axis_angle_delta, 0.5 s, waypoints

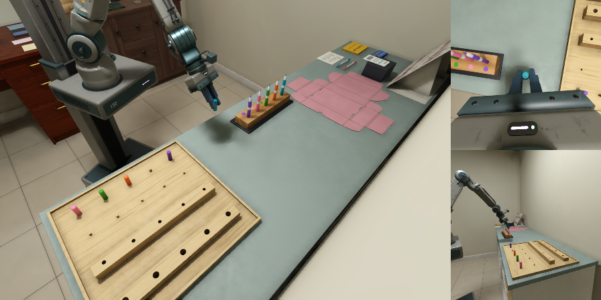R 608 18 167, 53 -5 -85, -9 -100 1, 13. Camera 942 -566 657, -30 61 -73, 89 46 2

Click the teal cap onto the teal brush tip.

position: 7.3 18.1 3.3; rotation: 0.03 0.01 1.00 21.6; gripper: 0.0
